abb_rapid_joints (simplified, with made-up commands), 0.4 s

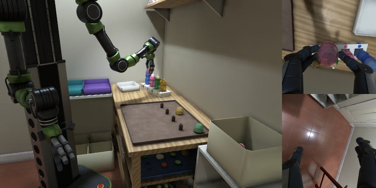R joints 14 -11 117 0 -103 0, 471 -319 907, 66 -17 -73, 71 -18 68, 126, tips 0 -75 146, 12 74 147, -12 74 147. L joints 70 24 95 -39 -102 -121, 197 738 1020, 0 -1 -100, -80 60 0, 44, tips 0 30 145, 12 -31 147, -12 -31 147. Torso joints 696. Base. Camera 994 -642 1350, -51 80 -32, 84 54 0
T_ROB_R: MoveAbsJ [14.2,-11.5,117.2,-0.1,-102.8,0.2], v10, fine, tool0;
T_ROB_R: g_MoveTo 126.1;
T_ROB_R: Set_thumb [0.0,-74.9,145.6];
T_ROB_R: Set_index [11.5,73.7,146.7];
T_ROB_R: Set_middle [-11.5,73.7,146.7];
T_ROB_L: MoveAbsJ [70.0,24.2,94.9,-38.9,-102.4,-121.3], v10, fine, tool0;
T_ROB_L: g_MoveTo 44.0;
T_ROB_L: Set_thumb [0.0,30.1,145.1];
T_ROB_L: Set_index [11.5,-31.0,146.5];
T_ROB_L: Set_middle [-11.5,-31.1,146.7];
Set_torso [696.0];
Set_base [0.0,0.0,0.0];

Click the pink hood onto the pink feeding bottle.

T_ROB_R: Set_index [11.5,73.6,146.8];
T_ROB_R: Set_middle [-11.5,73.6,146.8];
T_ROB_L: MoveAbsJ [76.1,39.2,70.2,-38.7,-96.0,-113.3], v300, fine, tool0;
T_ROB_L: g_MoveTo 29.5;
T_ROB_L: Set_thumb [0.0,15.0,141.1];
T_ROB_L: Set_index [11.5,-18.2,143.6];
T_ROB_L: Set_middle [-11.5,-17.2,143.7];
Set_base [0.0,-0.1,0.0];
